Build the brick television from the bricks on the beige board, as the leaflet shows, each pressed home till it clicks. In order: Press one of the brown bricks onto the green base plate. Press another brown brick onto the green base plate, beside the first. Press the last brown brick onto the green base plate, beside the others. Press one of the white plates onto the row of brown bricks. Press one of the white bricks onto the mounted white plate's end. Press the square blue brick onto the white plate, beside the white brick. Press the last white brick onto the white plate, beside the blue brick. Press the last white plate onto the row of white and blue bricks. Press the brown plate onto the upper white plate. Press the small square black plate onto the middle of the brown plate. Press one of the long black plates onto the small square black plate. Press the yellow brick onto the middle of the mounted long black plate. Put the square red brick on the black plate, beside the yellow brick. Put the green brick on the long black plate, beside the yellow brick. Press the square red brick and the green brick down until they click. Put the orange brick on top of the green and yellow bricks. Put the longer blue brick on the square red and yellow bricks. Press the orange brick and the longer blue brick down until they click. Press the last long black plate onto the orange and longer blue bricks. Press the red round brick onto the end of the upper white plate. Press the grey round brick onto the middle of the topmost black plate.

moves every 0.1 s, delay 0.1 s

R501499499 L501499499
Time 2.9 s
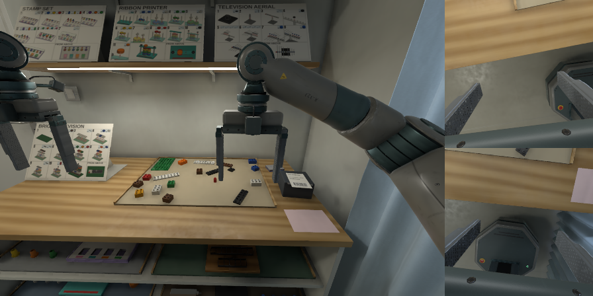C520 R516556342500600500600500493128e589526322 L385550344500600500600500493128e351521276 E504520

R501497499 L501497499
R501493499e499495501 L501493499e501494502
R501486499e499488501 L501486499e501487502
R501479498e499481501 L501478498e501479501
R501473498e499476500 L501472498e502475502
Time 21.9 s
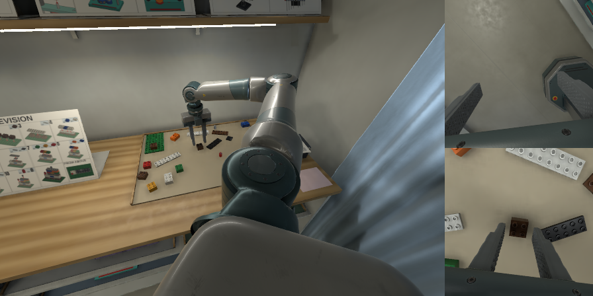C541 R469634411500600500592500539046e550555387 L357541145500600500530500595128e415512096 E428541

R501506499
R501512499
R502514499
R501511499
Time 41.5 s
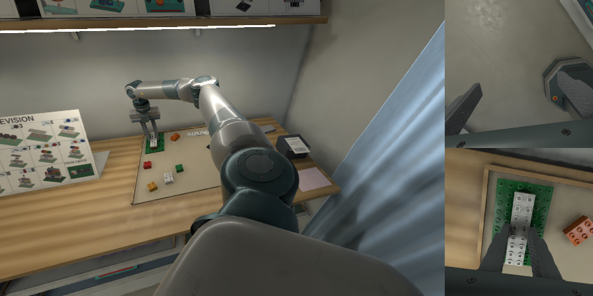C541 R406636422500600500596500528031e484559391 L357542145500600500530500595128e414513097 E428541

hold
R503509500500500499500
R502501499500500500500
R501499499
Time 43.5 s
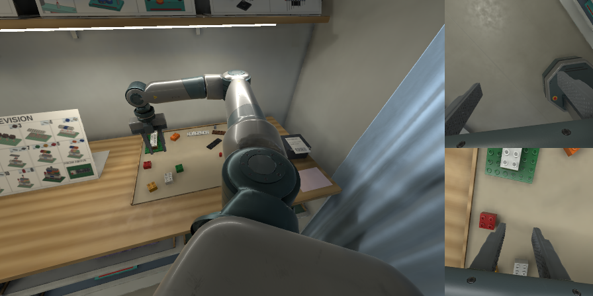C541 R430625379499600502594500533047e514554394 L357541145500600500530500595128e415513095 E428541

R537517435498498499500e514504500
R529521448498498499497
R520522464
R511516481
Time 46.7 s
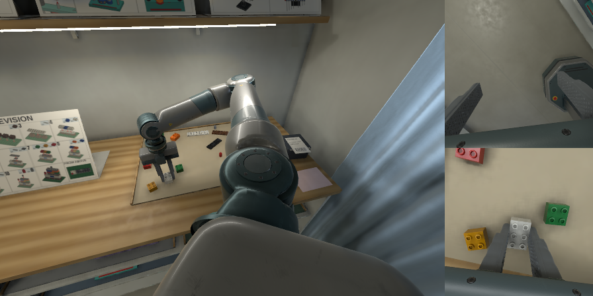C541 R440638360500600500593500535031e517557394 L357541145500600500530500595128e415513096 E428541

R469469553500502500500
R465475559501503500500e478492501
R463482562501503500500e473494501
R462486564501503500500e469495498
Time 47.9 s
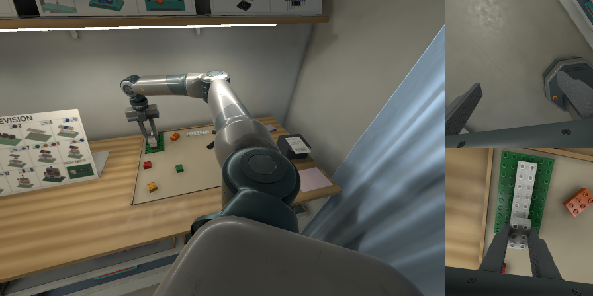C541 R410628410500600499596501528031e494555392 L358541145500600500530500595128e415513095 E428541

R500504501
hold
hold
hold
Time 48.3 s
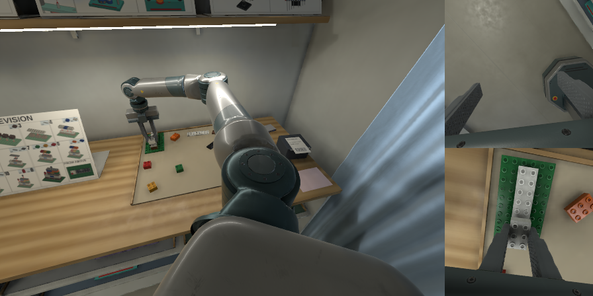C541 R409630412500600500596500528031e492555392 L358541145500600500530500595128e415513095 E428541

R501502500
R501506500
R501508500
R501508499
R502509499500501500500
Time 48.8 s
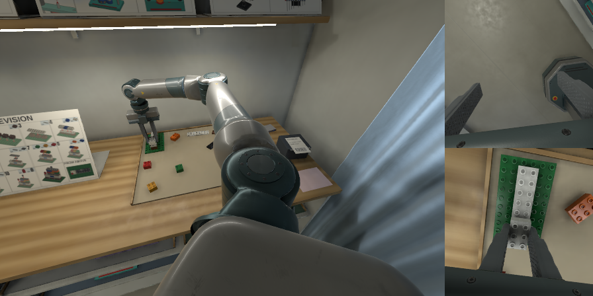C541 R409633412500600500596500528031e492556392 L358541145500600500530500595128e415513095 E428541

R503511500
R503512500
R503511500499500499500
hold
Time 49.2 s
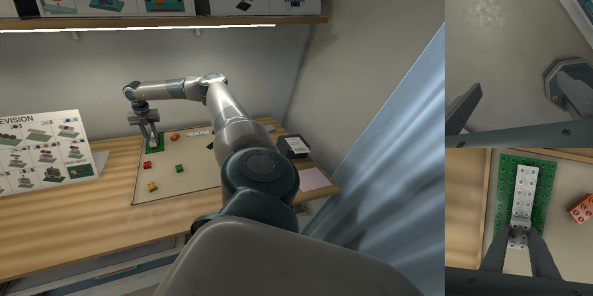C541 R409634412499600500596501528031e492557392 L357541145500600500530500595128e415513096 E428541

R503509500
hold
R503508500
R502504500
R501501500500500500515
R501500500500500500511
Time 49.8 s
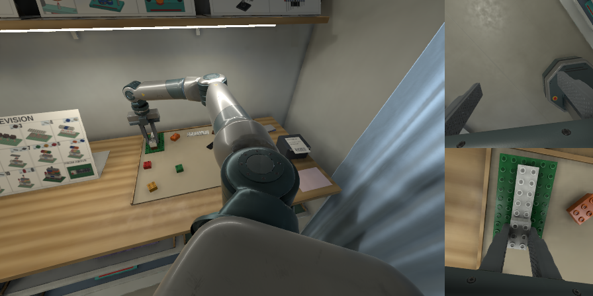C541 R409634412500600500596500528031e492557392 L357541145500600500530500595128e415513096 E428541

hold
hold
R501495499
R501486499
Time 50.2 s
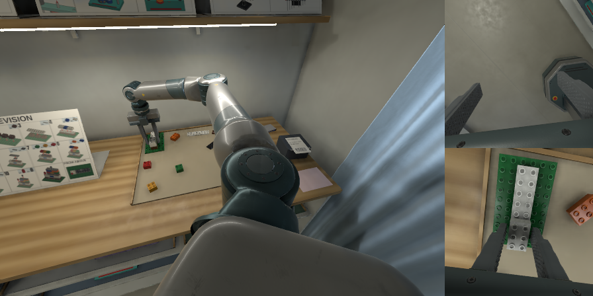C541 R409634412500600500596500528042e492557392 L358541145500600500530500595128e415512095 E428541

R504475500500501500500
R522466504500505500500
R543464509500510500504
R563470513500514500500
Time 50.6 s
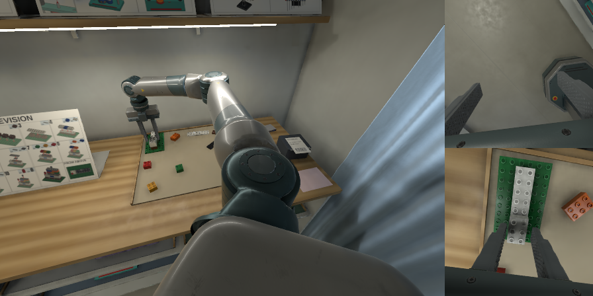C541 R413626412500600500597500525043e499554393 L358541145500600500530500595128e416513095 E428541

R572478515500516500497
R576487516499517500500
R576492517499517500500
R576495517499517499500
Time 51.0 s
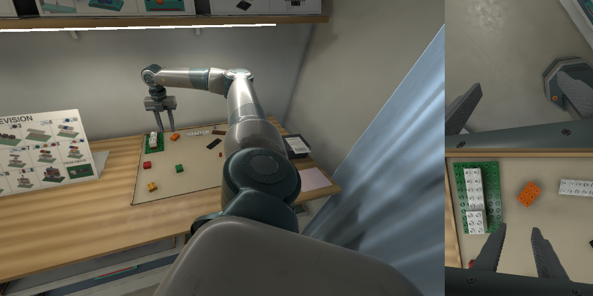C541 R437618418499600500600501506043e523553394 L357541145500600500530500595128e415513095 E428541

R577497516500517499500
R577498516500517499500
R577499516500518500505
R577501516499518500500e555506482 Le499500501
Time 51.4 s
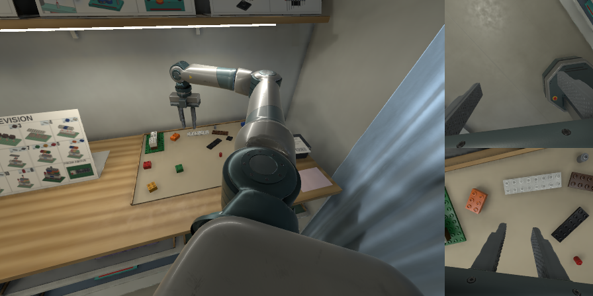C541 R460618423499600501599501488043e540554391 L357541145500600500530500595128e415513095 E428541

R577503516499517499497e552508480
R576505516499517499500e547510479
R576506516500517499500
R577507516500518499500
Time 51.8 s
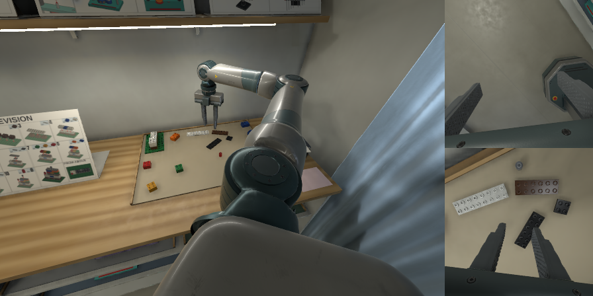C541 R486618429499600500595501467045e558556384 L357541145500600500530500595128e415512096 E428541

R577508516500517500500
R576510516500517500500e535505477
R575514516501517500504
R573519516501517499500
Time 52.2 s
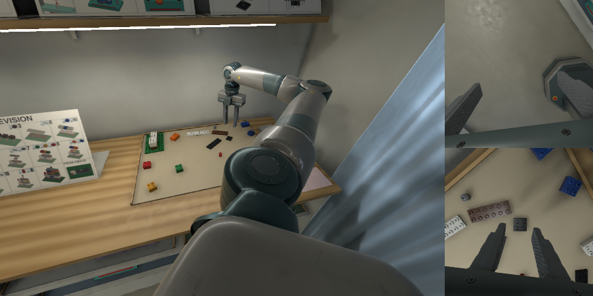C541 R516623436499600499584500446045e576559373 L357542145500600500530500595128e414513095 E428541

R570524515501516499497e523505482
R555525511500512499500e515505488
R537524507500508500500e510507491
R518516503e503504498
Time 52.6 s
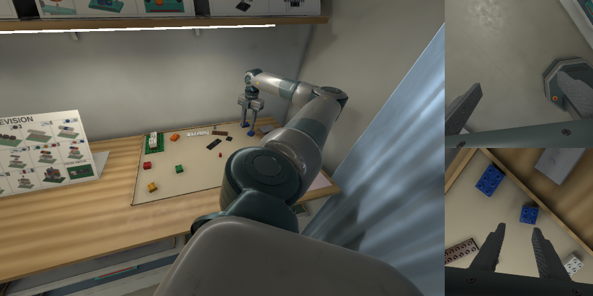C541 R538631441499600500573500432046e582560368 L357541145500600500530500595128e414513096 E428541

Re502501498
hold
hold
hold
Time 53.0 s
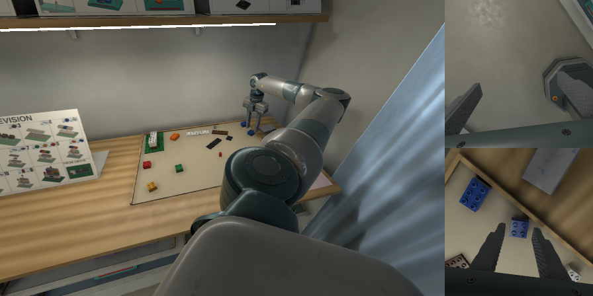C541 R541634442499600500572500431046e583560368 L357541145500600500530500595128e414512096 E428541

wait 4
R500498499
hold
hold
hold
R500507499
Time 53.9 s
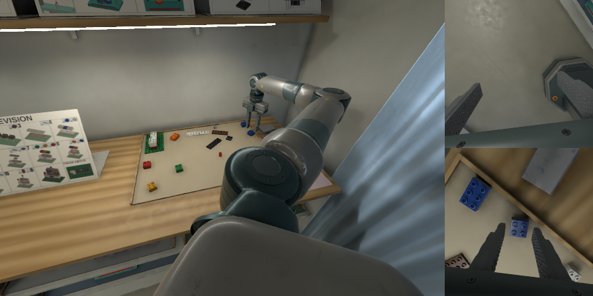C541 R541634442500600500572500431046e583560368 L357541145500600500530500595128e414512096 E428541

R500515498
R500517498
R500513499
hold
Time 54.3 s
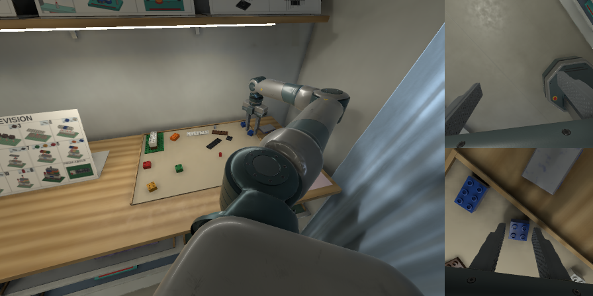C541 R541639441500600500572500431046e582561368 L357541145500600500530500595128e414512096 E428541

R500502499501500500460
R500501499500500500460e500505499
R501502499500500500460e500505499
hold
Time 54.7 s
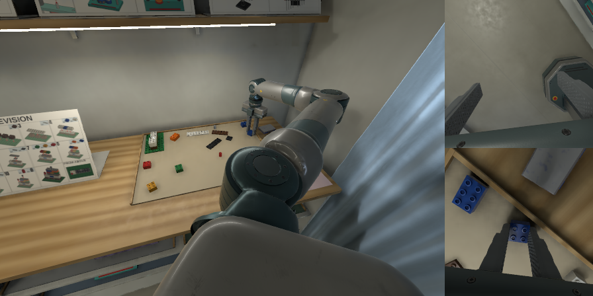C541 R540640441500600500572500431030e582561368 L357541145500600500530500595128e414512096 E428541

hold
hold
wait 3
R499491499
R494479498500498500500
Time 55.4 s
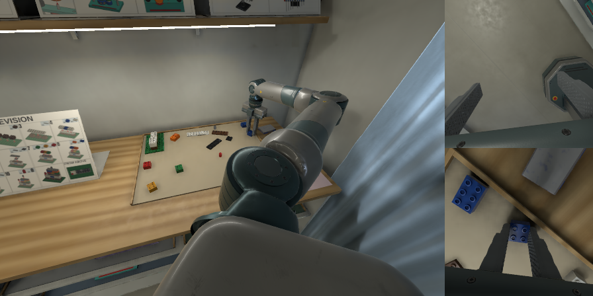C541 R540640441500600500572500431030e582562368 L357542145500600500530500595128e414513096 E428541

R477466496500495500500
R459460493500491500500e488491510
R442462491500487500500e479494517
R434469490500485500500e473495521
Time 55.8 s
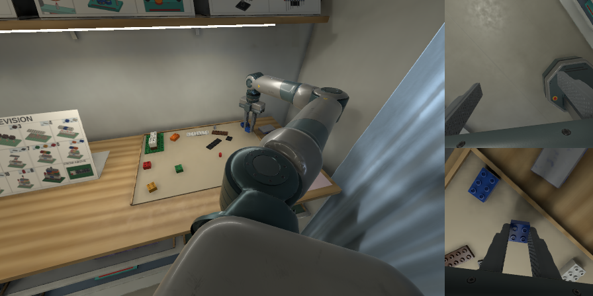C541 R531630440499600500577501436030e579560371 L357542145500600500530500595128e414513096 E428541

R431476489500484500500e469494523
R430480488500484500500e463495525
R429483487500484500500e460496525
R428485488500484500500
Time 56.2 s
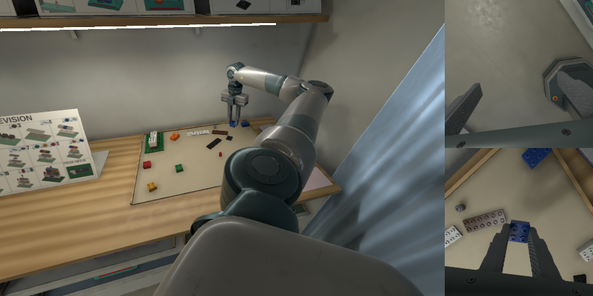C541 R507621436500600500587500451030e567557379 L357541145500600500530500595128e414512096 E428541

R428488488500484500500
R428489488500484501500
R428491488500484501500
R428492488500484501500
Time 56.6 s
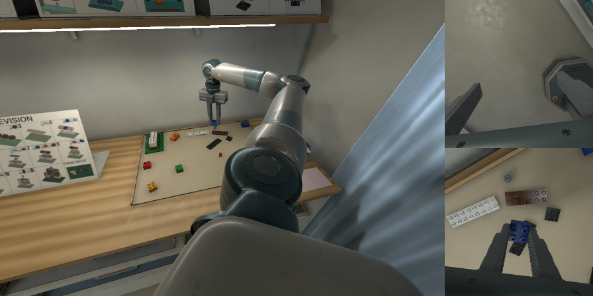C541 R482617432500600500595500469030e551555387 L357541145500600500530500595128e415513095 E428541

R427494488500483501500
R427495488500483500500
R427497488500484500500
R427498488500484500500
